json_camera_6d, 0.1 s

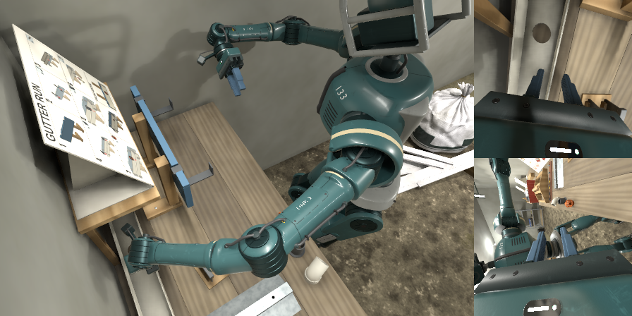R 8 -223 1088, 35 92 -18, -36 31 88, 30. L -252 296 985, -14 35 93, 89 -37 28, 36. Base. Camera 1043, 0 -59 -80
{"right": {"position": [0.008, -0.223, 1.088], "rotation": [-0.864, 0.247, -0.438, -0.356, 0.314, 0.880], "gripper": 0.030}, "left": {"position": [-0.252, 0.296, 0.985], "rotation": [-0.441, -0.861, 0.254, 0.886, -0.372, 0.277], "gripper": 0.036}, "base": [0.000, 0.000, 0.000]}

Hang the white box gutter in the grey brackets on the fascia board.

{"right": {"position": [0.008, -0.223, 1.088], "rotation": [-0.864, 0.247, -0.438, -0.356, 0.315, 0.880], "gripper": 0.030}, "left": {"position": [-0.257, 0.306, 1.009], "rotation": [-0.441, -0.861, 0.253, 0.886, -0.371, 0.280], "gripper": 0.036}, "base": [0.000, 0.000, 0.000]}
